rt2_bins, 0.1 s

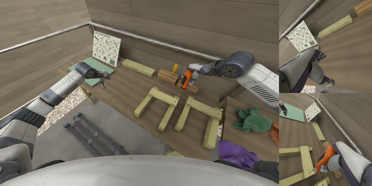R 514 -267 307, 7 15 -99, 96 26 10, 38, tips 12 16 128, 21 69 129, 2 68 125, -10 42 58, -22 41 53. L 630 255 168, 0 0 -100, -98 19 0, 84, tips 15 2 125, 21 -96 126, 4 -96 125, -12 -97 122, -27 -96 107. Base. Head 0 52. Camera 126 0 684, 62 0 -79, 0 -100 0

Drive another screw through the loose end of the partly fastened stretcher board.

0 126 124 132 125 130 128 195 128 128 128 128 128 128 128 128 128 128 128 128 128 128 128 128 128 128 128 128 128 33 128 128 128 128 128 128 128 128 128 128 128 128 128 128 128 128 128 128 128 128
